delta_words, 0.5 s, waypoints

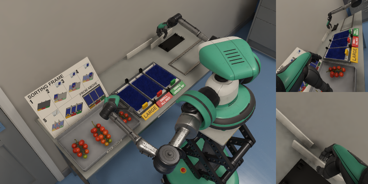R 119 1283 1576, 0 100 0, -78 0 63, 25, tips 15 27 124, 21 66 125, 4 67 125, -13 68 122, -28 70 110. L -164 1123 803, 0 98 17, -1 17 -98, 96, tips 15 12 123, 21 -106 124, 4 -106 125, -13 -107 122, -28 -104 102. Base. Camera 2189, -4 78 63, 100 5 0

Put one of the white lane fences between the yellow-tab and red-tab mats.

R down 6 tipleft 1 close 6t500506501i500497501m500496501r500495500l500500500 L left 1 near 1 B500500500
